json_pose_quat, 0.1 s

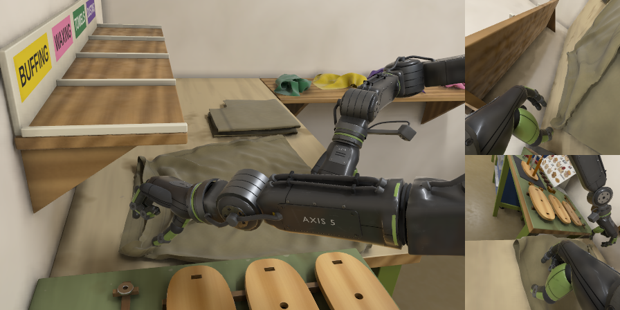R 403 202 35, 0 0 -100, 10 99 0, 32, tips 15 14 124, 15 77 125, 6 43 74, -10 40 66, -21 39 60. L 669 460 70, 51 16 -84, -81 40 -42, 43, tips 15 -18 124, 24 -76 125, 6 -77 125, -10 -40 66, -22 -40 59. Base. Camera 328 898 477, 37 -82 -44, -90 -43 5
{"right": {"position": [0.403, 0.202, 0.035], "rotation": [0.002, -0.052, -0.999, 0.001], "gripper": 0.032, "thumb": [0.015, 0.014, 0.124], "index": [0.015, 0.077, 0.125], "middle": [0.006, 0.043, 0.074], "ring": [-0.010, 0.040, 0.066], "little": [-0.021, 0.039, 0.060]}, "left": {"position": [0.669, 0.460, 0.070], "rotation": [0.267, -0.543, 0.792, -0.084], "gripper": 0.043, "thumb": [0.015, -0.018, 0.124], "index": [0.024, -0.076, 0.125], "middle": [0.006, -0.077, 0.125], "ring": [-0.010, -0.040, 0.066], "little": [-0.022, -0.040, 0.059]}, "base": [0.000, 0.000, 0.000]}

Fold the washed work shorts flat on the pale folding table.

{"right": {"position": [0.402, 0.204, 0.050], "rotation": [0.002, -0.026, -1.000, 0.002], "gripper": 0.026, "thumb": [0.015, 0.018, 0.124], "index": [0.015, 0.075, 0.126], "middle": [0.006, 0.044, 0.075]}, "left": {"position": [0.674, 0.465, 0.066], "rotation": [0.277, -0.538, 0.793, -0.071], "gripper": 0.040, "thumb": [0.015, -0.020, 0.124], "index": [0.024, -0.075, 0.125], "middle": [0.006, -0.075, 0.125], "little": [-0.021, -0.040, 0.058]}}
